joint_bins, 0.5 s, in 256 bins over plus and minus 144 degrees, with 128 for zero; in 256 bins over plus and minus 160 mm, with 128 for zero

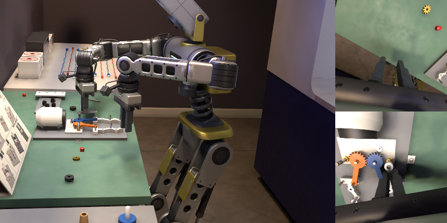R joints 82 20 -82 88 -97 95 -117, 464 -45 963, 0 0 -100, 7 -100 0, 9. L joints 122 67 -117 110 -78 89 48, 400 320 1032, 0 0 -100, 14 -99 0, 26. Torso joints 428. Base. Camera 776 1571 1547, -36 -87 -33, -93 36 7

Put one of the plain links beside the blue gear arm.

126 128 127 128 126 126 128 0 128 128 128 128 128 128 128 60 128 128 128 128
